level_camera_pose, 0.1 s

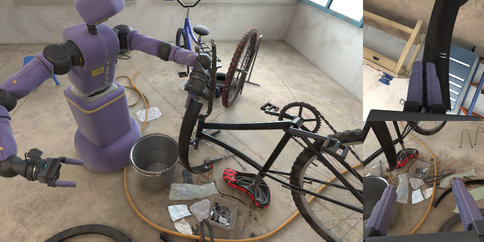R -316 568 355, 96 26 6, 7 0 -100, 68. L 44 474 597, -30 63 -71, 94 33 -10, 3. Camera 1158, 2 68 73, 100 -3 0
R421642339596526506507500400068 L511619399470563429594533490003

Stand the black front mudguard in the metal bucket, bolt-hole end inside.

L512618400470563428594533490000
